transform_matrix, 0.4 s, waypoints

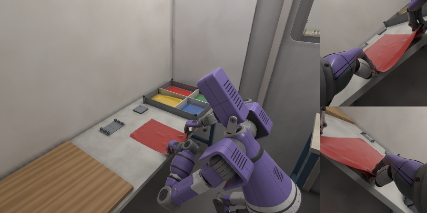R 462 -197 832, 25 4 -97, 96 14 25, 0, tips 16 43 123, 21 55 125, 4 50 125, -13 48 121. L 449 22 832, 29 -6 -95, -94 18 -30, 0, tips 13 -41 125, 20 -50 125, 4 -51 126, -13 -47 121. Base. Camera -65 814 1760, 52 -68 -52, -80 -60 -2
right matrix: -0.148 0.958 0.245 0.462 0.989 0.143 0.036 -0.197 0.000 0.248 -0.969 0.832; gripper: 0.000; thumb: 0.016 0.043 0.123; index: 0.021 0.055 0.125; middle: 0.004 0.050 0.125; ring: -0.013 0.048 0.121
left matrix: -0.189 -0.937 0.293 0.449 -0.982 0.180 -0.058 0.022 0.001 -0.298 -0.954 0.832; gripper: 0.000; thumb: 0.013 -0.041 0.125; index: 0.020 -0.050 0.125; middle: 0.004 -0.051 0.126; ring: -0.013 -0.047 0.121
base: 0.000 0.000 0.000

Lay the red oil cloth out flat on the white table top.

right matrix: -0.115 0.967 0.226 0.451 0.993 0.112 0.026 -0.199 0.000 0.227 -0.974 0.825; thumb: 0.017 0.058 0.117; index: 0.020 0.045 0.121; middle: 0.005 0.045 0.123
left matrix: -0.189 -0.937 0.293 0.447 -0.982 0.180 -0.057 0.023 0.001 -0.299 -0.954 0.827; thumb: 0.017 -0.063 0.116; index: 0.019 -0.037 0.120; middle: 0.005 -0.043 0.122; ring: -0.013 -0.046 0.121
